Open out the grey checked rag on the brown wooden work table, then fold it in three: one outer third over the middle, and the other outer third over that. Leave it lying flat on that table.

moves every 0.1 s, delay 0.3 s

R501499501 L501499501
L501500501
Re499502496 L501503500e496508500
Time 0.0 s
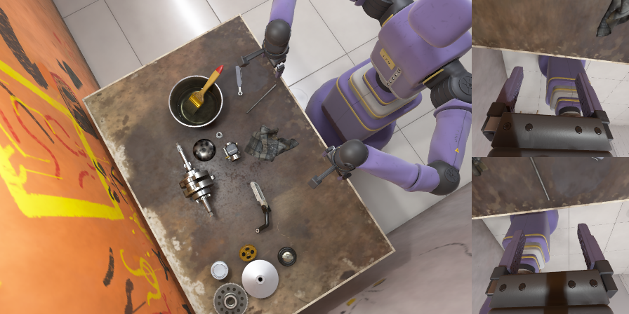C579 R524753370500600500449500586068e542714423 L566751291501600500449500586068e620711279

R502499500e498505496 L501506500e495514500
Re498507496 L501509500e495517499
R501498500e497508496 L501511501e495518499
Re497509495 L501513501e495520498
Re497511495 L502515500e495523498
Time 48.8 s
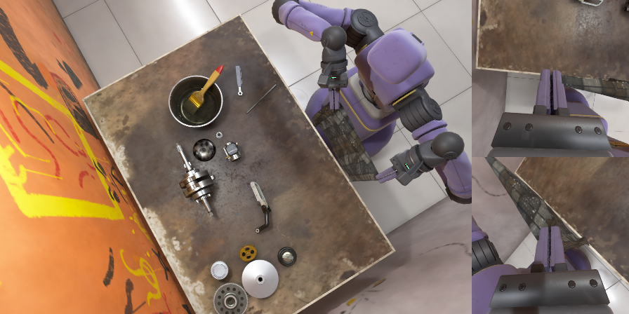C579 R566739331513561422407536512002e535738408 L592735280447579469449499586002e650737275

R511507508 L509507507
R508510506 L507510506
R504514504501500499500 L504514504
R501517501501501499500 L500517501501499499500
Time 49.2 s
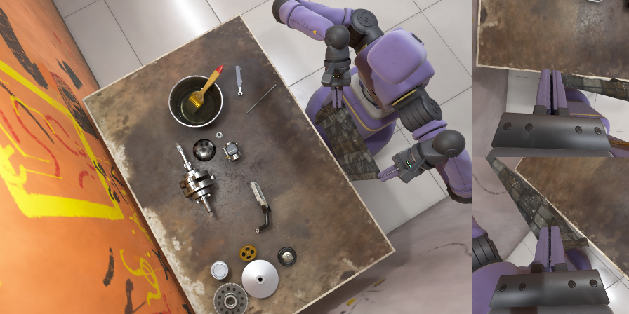C579 R569740332513561422407535512002e535738409 L594737281447579468449501586002e652738275

R494520497502504499500 L494520497502497498500
R487522494503506498500 L488522493503495497500
R481523490505508496500 L480523488504493496500
R476523486506510495500 L475523485505492495500
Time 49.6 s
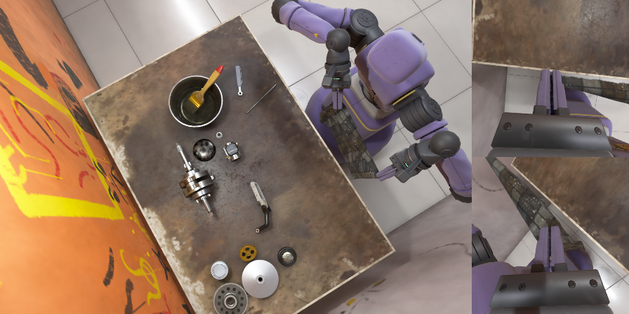C579 R570747333512562422408536514002e534740410 L595744282448580468448500585002e656742275

R472524484506512496500 L473524484505491495500
R471524484506512496500 L472524483505490496500
R472523485506512495500e499508490 L473524483505491496500e475499496
R473523485506512496500 L474525484504491495500e474498496
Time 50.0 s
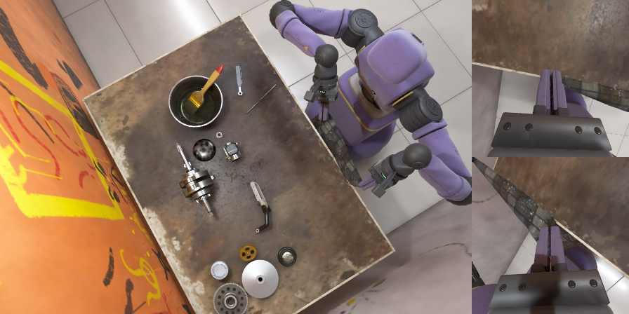C579 R561758327507567426413540529002e533746408 L585755276458585469439498579002e651743274

R475523485505511496500 L475525485504491496500
R475523486505510496500 L475525485504492496500
R476523487505509497500 L476524486504493496500
R477524487504509497500 L477525487503493497500
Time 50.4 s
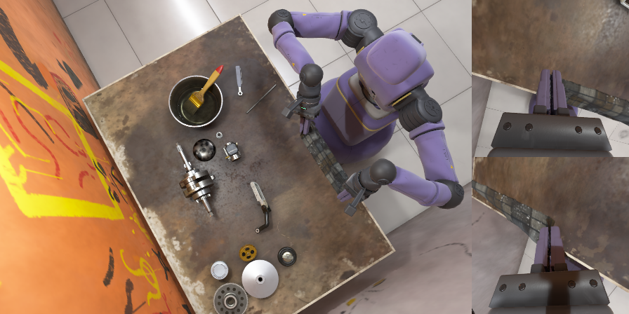C579 R547771319499574433424543549002e532751402 L572768267470591471427498568002e638743271

R477523487504510497500 L477525486503493497500
R477523487504510496500 L477525486504493496500
R478521487504509497500 L478523487503493497500
R479518488504508497500 L480520488502494497500
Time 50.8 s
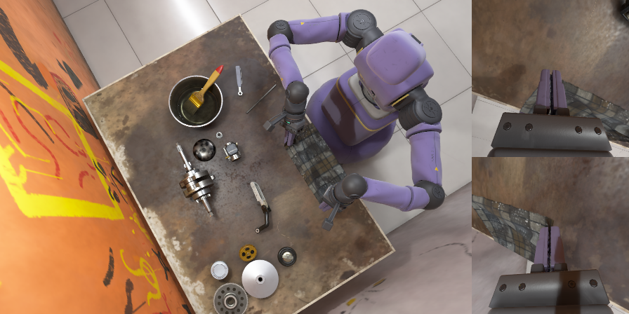C579 R537780313495579438433543560002e532754398 L562778262478594474421498561002e629744271

R481513490502505498500 L482515489502496498500
R482511491501503499500 L483512491501497500500
R483509491501503500500 L483510491500498500500
R484507491 L483508491
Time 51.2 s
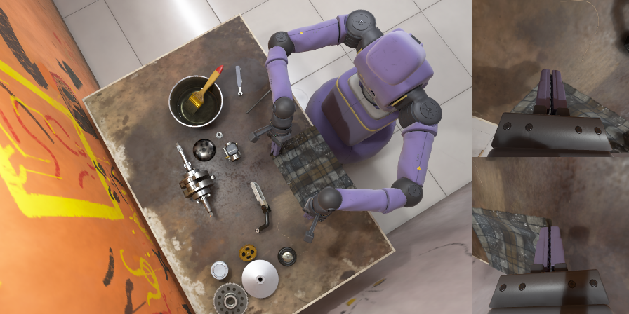C579 R527790307492583444443542571002e533757390 L552788255486596478415500553002e617747273

R484507491500502500500e505500483 L484508491500499499500
R486507492500502499500 L486507492500498499500
R492503496 L492504497
hold
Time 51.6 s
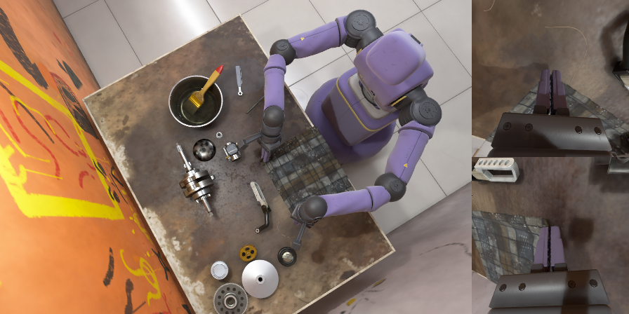C579 R520794303491584446445541573002e535759385 L545793251488597479414500551002e607749277

R501498501
L502498502
hold
hold
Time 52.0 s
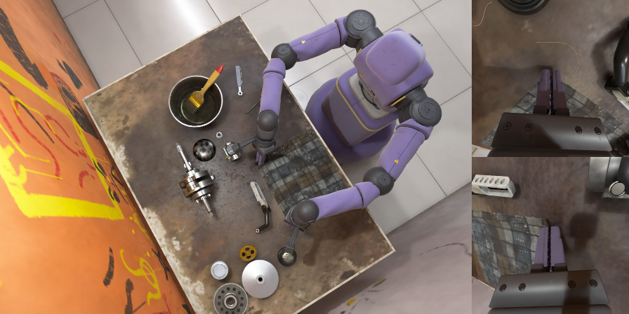C579 R516796301491584446447542574002e536759381 L541795249489597479413501549002e599750281

R501498501500500500516 L502499503500500500516
hold
R501499502
hold
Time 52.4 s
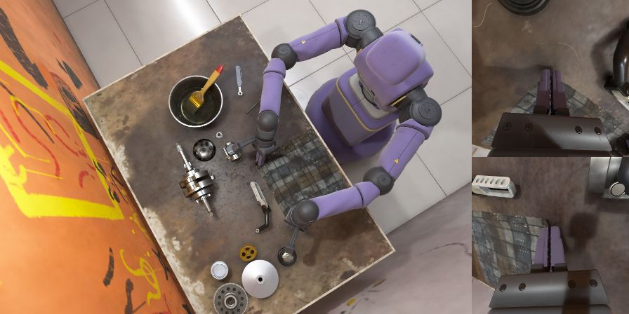C579 R516796301491584446447542574002e536759381 L541795249489597479413501549002e599750281

R501499503 L502498502
R499496508 L502496500
R497493514 L502492498
R498487516 L502486499
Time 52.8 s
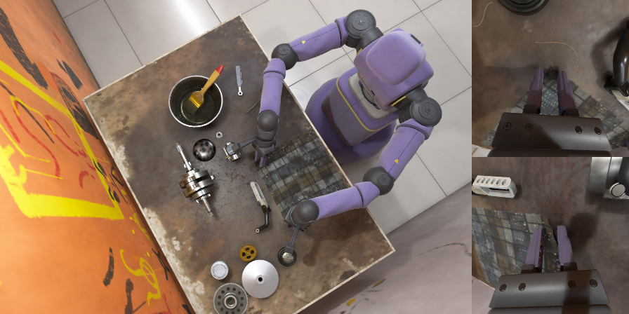C579 R516796301491584446447542574018e536759381 L541795249489597479413501549018e599750281

R501482513 L503482502
R506480511501499500500 L506480506500499501500
R510481509502496501503 L509481508500497501503
R513486508503491502500 L512486510501494500500
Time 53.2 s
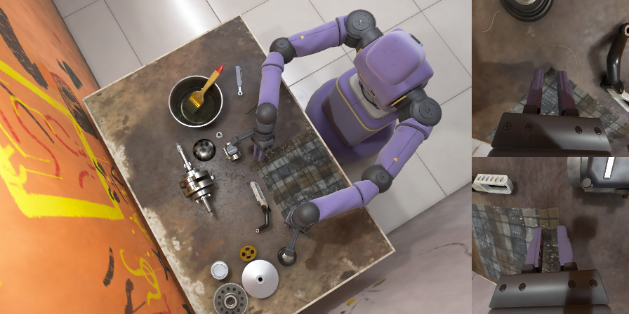C579 R515791307491584446447542574018e534757387 L541790247489597479413501550018e598747283

R516492507505486503504 L515492512503491500500
R518495507506484504500 L518496513503489500500
R519498507505484504500 L519498513503488500500
R519499507505484504500 L519499512503489500500
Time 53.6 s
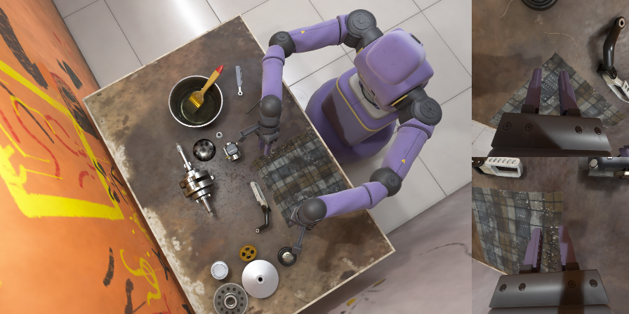C579 R521785310495586449436536568022e533754389 L545784251490597480409499542021e604745279

R518499507506484504500 L519500512504489500503
R518499508506484504500 L518500513504489500500
R518499508506484503500e501495496 L518500513503489500500
R518500508506484503500 L518500513503489500500
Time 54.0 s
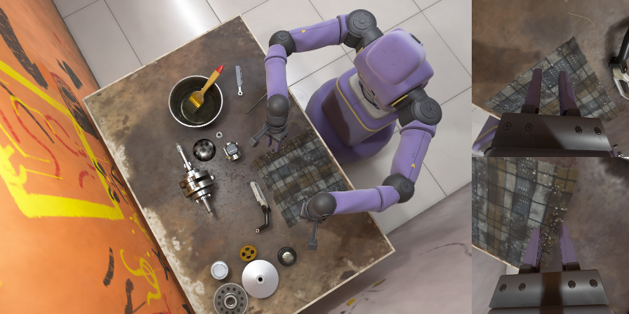C579 R529784312501590457419526552022e534752388 L553783256493598482403497525021e612745275

R518499507505484504500 L518500513503489499500
R518499508505484504500 L518500513503489499500
R518500508506485504500 L518500513504488500500
R518500507506484503500 L518500512504488500500
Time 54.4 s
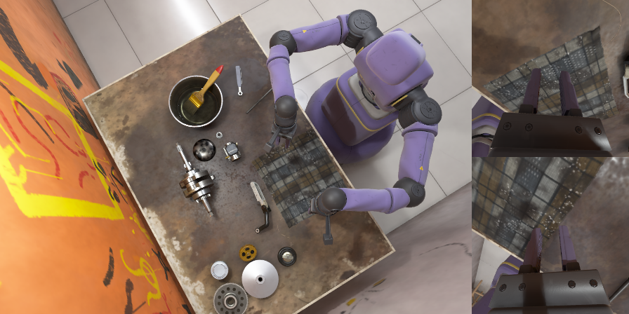C579 R537784315506594465407517532022e534750387 L561784261495599485400497509024e619746273

R517500507505484503500 L518501512503489500500
R517500508505484504500 L518501513503489500500
R518500508506484504500 L518501513504489500500e511499499
R518500508506485504500 L517501512503489500500
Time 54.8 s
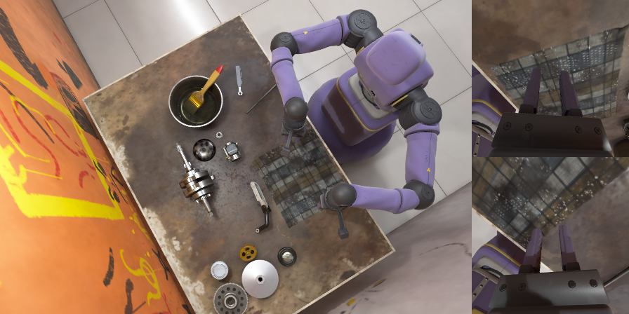C579 R543784317508596474401511513022e534749385 L568784265497599489400496493024e624746271

R517500508505485503500 L517501513503489500500
R516501508505484503500 L518501513503489499500
R517501508506484504500 L518501512503489499500
R517501507506484504500 L517501512504489500500
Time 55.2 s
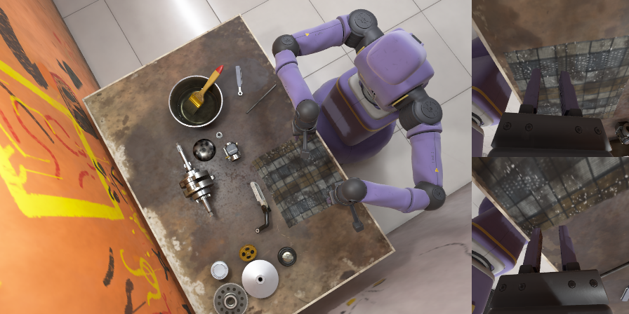C579 R551784320506599484401505489022e535748382 L576784270498600492403496476024e631746271

R517500507505484504500 L517501513504489500500
R516500508505484504500 L517501512503489500500
R515501507505485503500e505496490 L516501511503490500500
R510501505503491502500 L510500508502493500500
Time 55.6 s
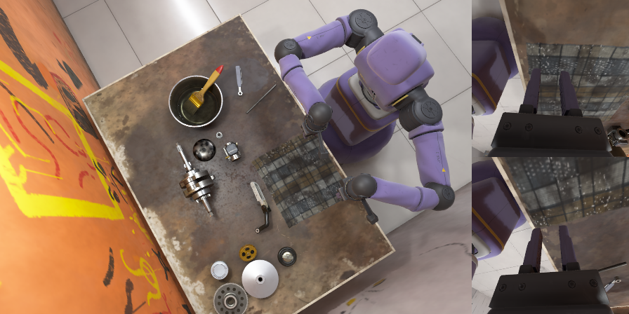C579 R558785323503600494406501465022e537747378 L583785275499600497408498460024e638748271

hold
R500499501
hold
R501500501 L501501501
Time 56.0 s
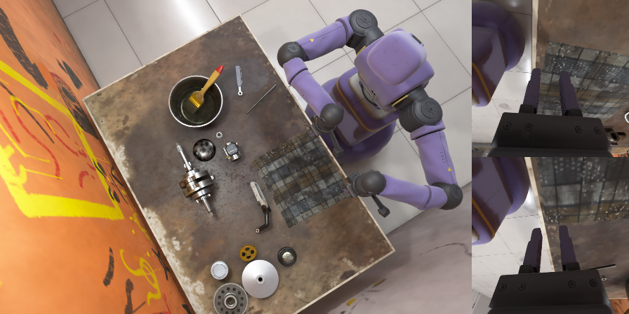C579 R564786325499600500414500449022e539745375 L589786278499600500414499449024e644749271

R501508502500501500500 L501508501500502500500
R500516503500503499500 L500515501500503500500
R499519503500503499500 L500518501500503499500
R500518503500503500500 L501518502499503499500
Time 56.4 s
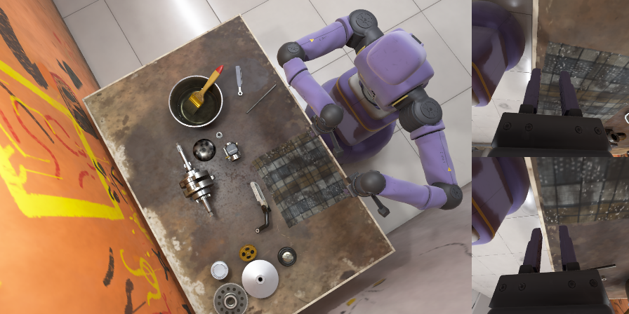C579 R564786325500600500414500449022e539745375 L589787278499600500414500449024e644749271

R500517502 L501517502
R501515502 L501515501500501501500
R501509501 L500509501
R500503501500500500497 L500502501500500500497
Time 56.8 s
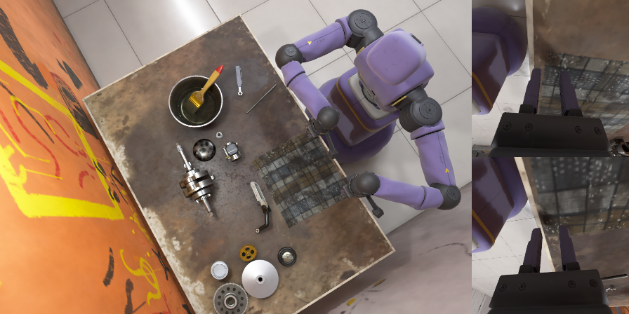C579 R563795326500600501412501453022e538750375 L589795278501600500412501453024e644751271

R499500500 L499501500
R498500500 L498501500
R497500499499500500497 L498501500500500500497
R497500499 L498501499
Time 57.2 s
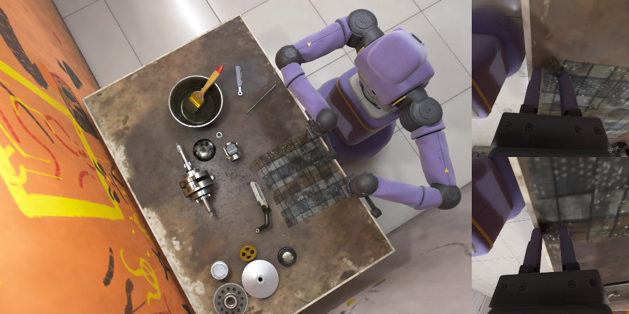C579 R563798326500600501411501454019e538752375 L589798278500600500411500454021e645752271

R498500500500500500497 L497501499500500499497
R498500500
R498500500500500500497 L499501500500500500497
hold
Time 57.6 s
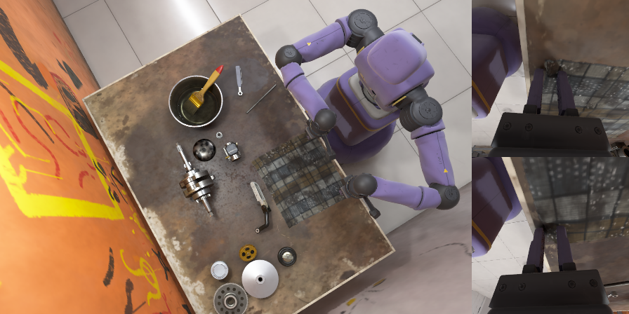C579 R562798325500600500411500453013e538752376 L587798278500600500411500454014e644752271

R500500501500500500497 L500501501500500500497
hold
R501500501500500500497 L501501501500500500497
hold
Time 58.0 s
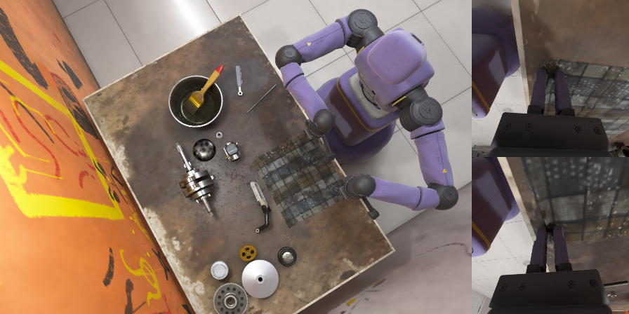C579 R561798325500600500411500453003e538752376 L587798277500600500411500454006e643752271

hold
R501500501500500500508
hold
hold
hold
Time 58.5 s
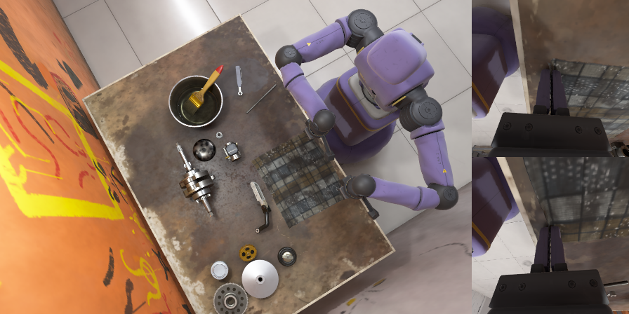C579 R561798325500600500411500453002e538752376 L587798277500600500411500454002e643752271

hold
R496492499500500499500 L496492499500500499500
R491483496500500498500 L491484496501500498500
R487480494500500497500 L487481494501500498500
R485481492500500497500 L485481493501500497500e476492499
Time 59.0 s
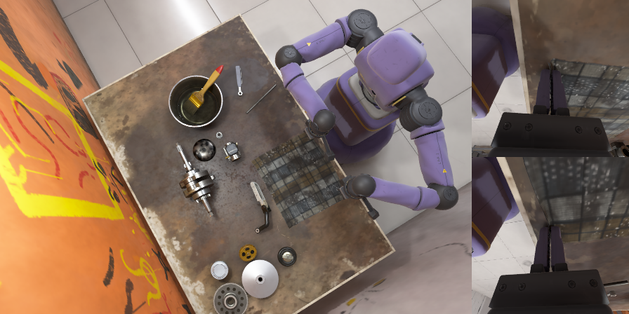C579 R561798325500600500412500453002e538752376 L587798277500600500411500454002e643752271

R482484491500500497500 L482483492501500497500e473489500
R480487490499500496500 L480486490501500497500e471491501
R479492490499500496500 L479492490501500497500e470496502
R479497489500501496500 L479497489501500497500e469501503
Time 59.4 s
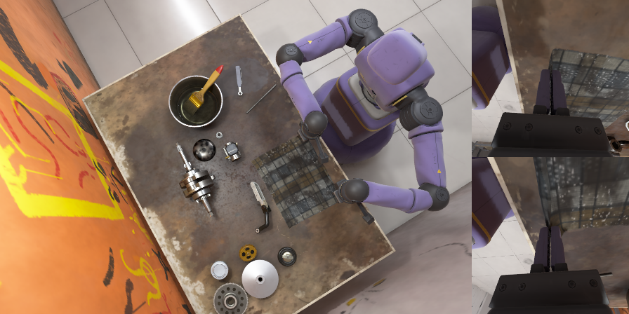C579 R555789321505600501412505453002e538749375 L580790274504600502412505454002e636749271

R479503489500501496500 L479503489501500497500e468502505
R480508490500500497500 L479508490501500497500
R482511492499500498500 L482511491501500498500
R484514493499500499500 L485514492500500499500
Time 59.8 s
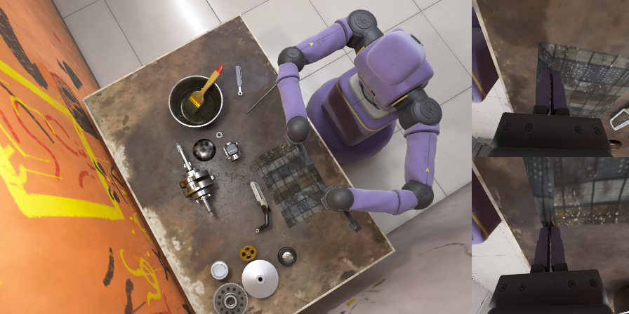C579 R545787316513599501412512454002e539748372 L570787269509599505412511454002e624747271

R487515494 L487515494
R490515496500500501530 L490514495499500500530
R495509499 L495509498
hold
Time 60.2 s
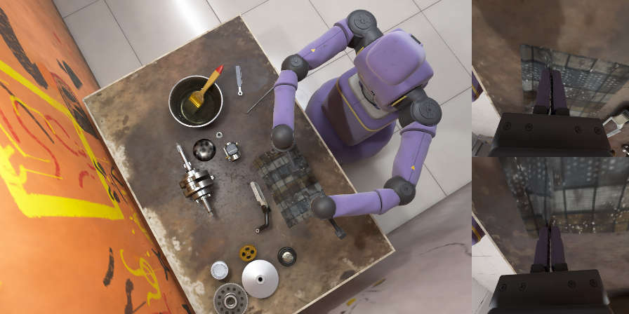C579 R536793311516599501413515454002e543751366 L561794264513599507412514454002e611749275

R501500502
hold
hold
R500499502 L500499501
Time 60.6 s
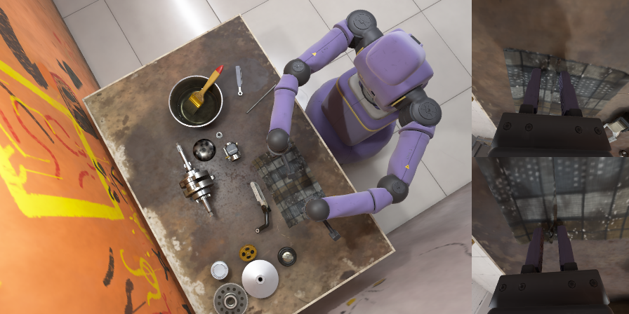C579 R534796311516599501413514454025e544752364 L560796263513599506412514454030e609750276

R496499500498500503500 L496499498498500503500
R491499497496500506500 L491500496497500507500
R490500495495500508500 L489500495496500508500
R490501495496500508500 L489500495495500508500
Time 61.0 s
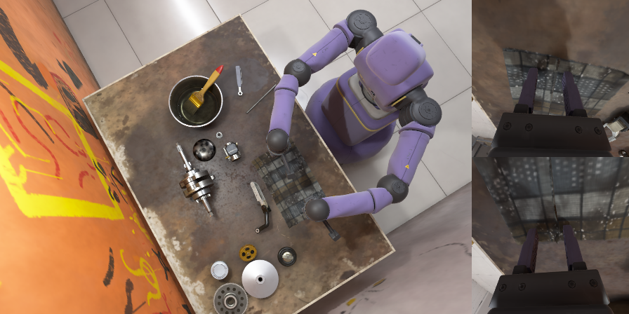C579 R534796310515599501412513454032e544752364 L559796263512599506412513454032e608750276

R491502497497500505500 L491501496
R493502498 L493503497
R496502500
R500500502
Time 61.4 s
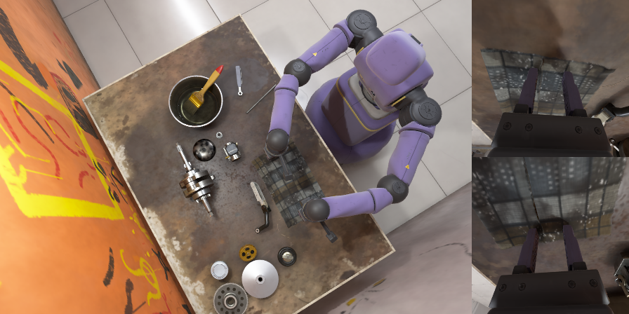C579 R528797307504600494412501453032e545752364 L554797260501600500411501453032e608750276

hold
hold
R501488502 L500488501
R499477501500501500497 L498477500499500500497
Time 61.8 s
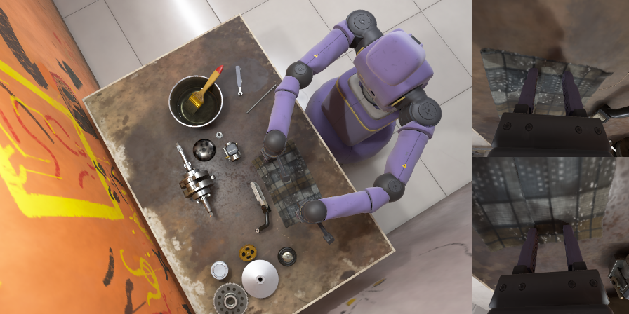C579 R527797307504600494412500453032e546752362 L552798259501600500411501454032e606751277

R497477500497503499500 L496476500497502500500
R496483499494506498500 L494482499494505498500
R493488498491509498497 L492487497491508497497
R492492496489511497500 L490491496489509497500
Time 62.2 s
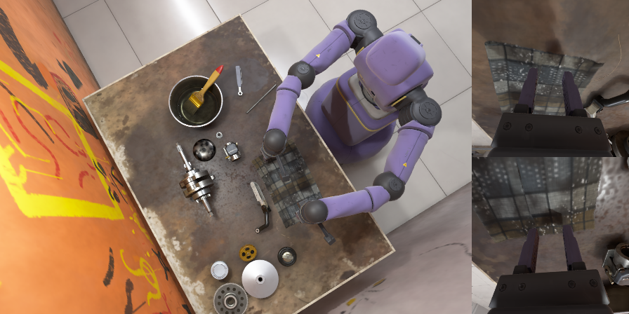C579 R526791306504600493411500454029e547749361 L551791259501600499411500454032e605748278

R491494495489512497497 L489494496489509496497
R491496495489512497500 L490496496489510496500
R490497495488512497500 L490496497488510497500
R490497495488512497500 L490497497488510497500
